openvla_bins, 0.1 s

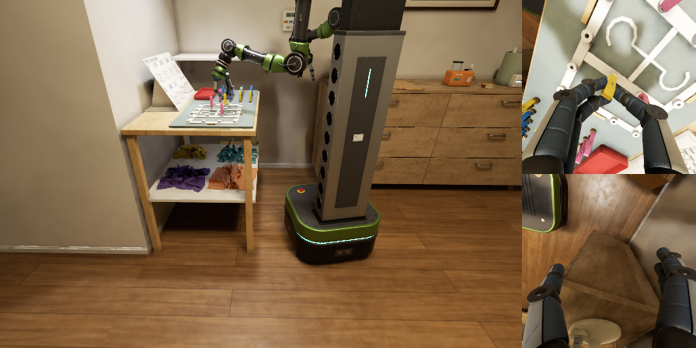R 307 -659 1880, 6 86 51, -50 -41 76, 126, tips 0 -75 146, 12 74 147, -12 74 147. L -193 -411 1467, 10 86 51, -88 32 -36, 0, tips 0 11 145, 12 -10 148, -12 -2 144. Base. Camera 1188, 0 -88 -48

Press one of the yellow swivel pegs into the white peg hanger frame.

128 128 128 128 128 128 255 128 128 128 128 128 128 128 128 128 127 129 129 128 128 128 0 128 128 128 128 128 128 128 128 128 128 128 128
